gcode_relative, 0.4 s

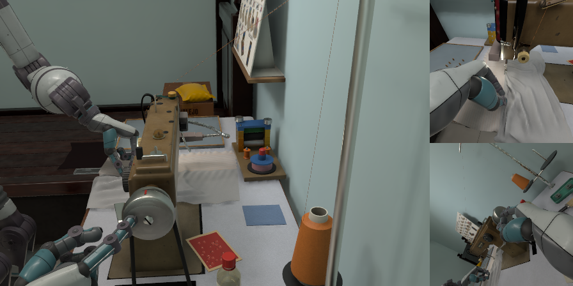R 514 -463 152, -2 100 6, 100 2 1, 0, tips 44 96 117, 45 144 146, 7 50 81. L 471 8 19, 18 -46 -87, -87 -49 9, 0, tips 23 -46 153, 25 -68 154, 9 -54 91. Base. Camera 750 -984 547, -3 91 -41, 100 2 -2

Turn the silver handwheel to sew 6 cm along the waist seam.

T1 G91 G1 X54.8 Y5.8 Z-13.3 A0.0 B0.0 C0.0 S0.5
T1 M100 (index) 0.3 -5.6 0.9
T2 G91 G1 X1.0 Y-0.9 Z0.0
M100 (base) -0.5 -0.2 -0.1
